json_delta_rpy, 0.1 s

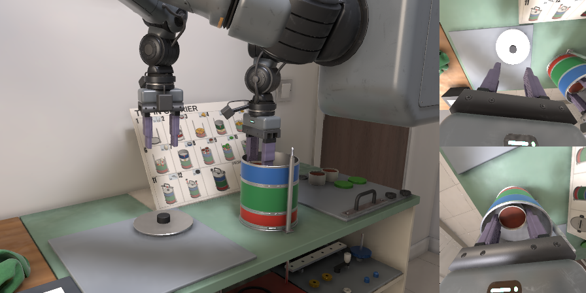R 308 55 154, 0 0 -100, 99 -14 0, 54. L 419 266 217, 0 0 -100, -25 -97 0, 50. Base. Camera -370 693 414, 78 -59 -23, -60 -80 1

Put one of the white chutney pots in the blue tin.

{"right": {"position": {"x": 0.6, "y": 0.4, "z": -0.8}, "grip": 0.52}}
